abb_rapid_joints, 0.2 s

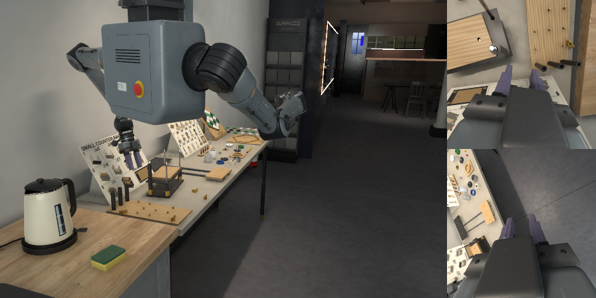R joints 51 -5 -23 54 -49 -57 69, 707 45 322, 45 37 -81, 18 -93 -33, 33. L joints 41 97 -94 100 -33 17 12, 222 531 152, 6 -34 -94, -98 -17 0, 39. Torso joints 691. Base. Camera -615 -930 690, 67 69 -26, 72 -69 2
T_ROB_R: MoveAbsJ [51.0,-5.0,-23.0,54.5,-48.9,-57.2,69.3], vmax, fine, tool0;
T_ROB_R: g_MoveTo 33.4;
T_ROB_L: MoveAbsJ [40.8,97.0,-93.6,99.7,-33.2,17.3,11.7], vmax, fine, tool0;
T_ROB_L: g_MoveTo 39.1;
Set_torso [690.9];
Set_base [0.0,0.0,0.0];

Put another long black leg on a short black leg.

T_ROB_R: g_MoveTo 33.3;
T_ROB_L: MoveAbsJ [38.6,96.1,-94.3,98.8,-33.4,17.6,2.8], vmax, fine, tool0;
Set_base [-0.2,0.1,0.0];
